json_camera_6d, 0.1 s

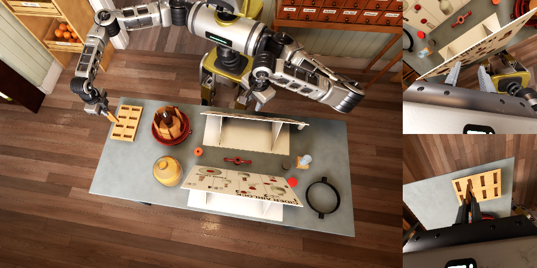R -436 -101 1052, 6 38 92, 16 -92 37, 8. L 190 -113 835, 7 38 92, -61 -71 34, 40. Base. Camera 1922, -7 -38 -92
{"right": {"position": [-0.436, -0.101, 1.052], "rotation": [-0.986, -0.122, 0.117, 0.157, -0.917, 0.366], "gripper": 0.008}, "left": {"position": [0.190, -0.113, 0.835], "rotation": [-0.789, 0.586, -0.182, -0.610, -0.714, 0.343], "gripper": 0.040}, "base": [0.000, 0.000, 0.000]}

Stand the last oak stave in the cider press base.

{"right": {"position": [-0.415, -0.109, 1.020], "rotation": [-0.968, -0.202, 0.148, 0.242, -0.903, 0.354], "gripper": 0.000}, "left": {"position": [0.190, -0.113, 0.835], "rotation": [-0.789, 0.586, -0.182, -0.610, -0.715, 0.343], "gripper": 0.040}, "base": [0.000, 0.000, 0.000]}
